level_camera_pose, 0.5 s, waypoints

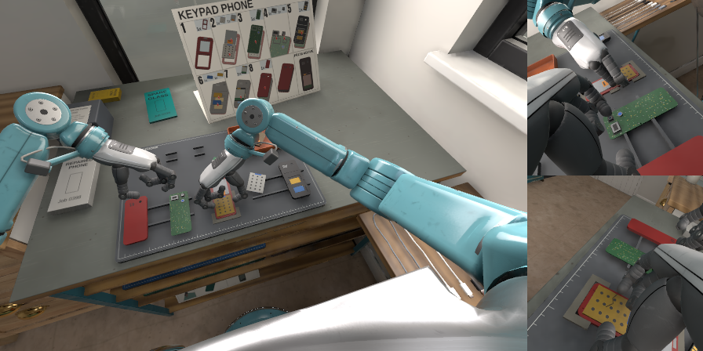R -92 468 246, 10 94 -33, -96 0 -29, 25, tips 16 19 107, 17 74 108, 6 44 74. L -246 425 248, 10 94 -33, -96 0 -29, 29, tips 16 -17 107, 16 -77 107, 6 -43 74. Base. Camera 480, 0 81 58, 100 0 0
R477617312510594467404500471025t500500500i500500500m500500500 L439606312510594467404500471029t500500500i500500500m500500500 B500500500

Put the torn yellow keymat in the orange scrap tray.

R477618312510594467404500471025i499500500m500500499
